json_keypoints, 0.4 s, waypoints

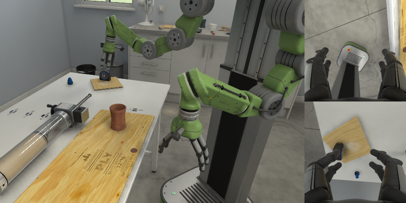R 292 -703 143, 12 -11 -99, 60 80 -2, 75, tips 18 -46 147, 18 45 147, -18 45 147, -18 -45 147. L 373 133 89, 0 1 -100, 42 -91 -1, 126, tips 18 74 147, 18 -74 147, -18 -74 147, -18 74 147. Camera 780 540 567, -50 -74 -45, -84 54 5
{"right": {"points": [277.4, -689.2, 261.8, 263.5, -740.7, 144.2, 320.7, -664.5, 142.7], "thumb": [18.4, -46.1, 147.1], "index": [18.4, 45.2, 147.1], "middle": [-18.4, 45.4, 146.9], "ring": [-18.4, -45.4, 146.8]}, "left": {"points": [373.3, 132.5, 208.6, 404.0, 66.9, 88.2, 342.7, 199.5, 89.0], "thumb": [18.4, 74.0, 146.6], "index": [18.4, -74.1, 146.5], "middle": [-18.4, -74.1, 146.5], "ring": [-18.4, 74.1, 146.5]}}

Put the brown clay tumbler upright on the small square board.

{"right": {"points": [324.8, -554.0, 275.0, 321.1, -612.7, 157.3, 351.8, -509.1, 154.3], "thumb": [18.4, -52.4, 147.0], "index": [18.4, 52.0, 146.9], "middle": [-18.4, 52.0, 146.7], "ring": [-18.4, -52.1, 146.6]}, "left": {"points": [373.0, 132.6, 208.8, 403.8, 66.8, 88.5, 342.5, 199.4, 89.0]}}
